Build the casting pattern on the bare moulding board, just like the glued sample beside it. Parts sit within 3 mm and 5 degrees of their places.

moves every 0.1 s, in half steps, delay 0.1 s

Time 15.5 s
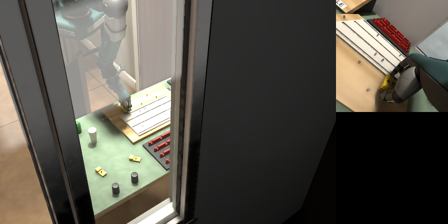C541 R451806611504600502560499420028t515516624i515575625m506544569e450671605

hold
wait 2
Rt500502500i501498500
Rt500499500i500499500
Rt500498500i500502500
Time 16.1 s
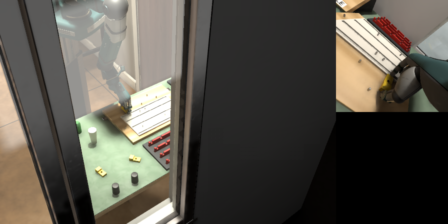C541 R451806611504600502560499420029t515516624i515576625m506544569e450672605

Rt500496500i500504500
R500500500t500493500i500509500m500500501
Rt500495500i500509500m500500503
Ri500505500m500500504
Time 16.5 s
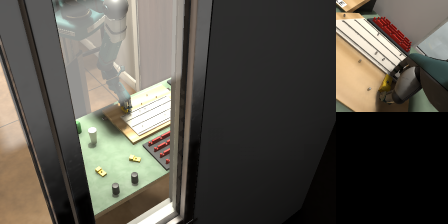C541 R451806611504600502560499420035t515512624i515580625m506544569e450672605

hold
Rm500500502
Ri500503500
Rm500500501
Ri500504500
R501490499
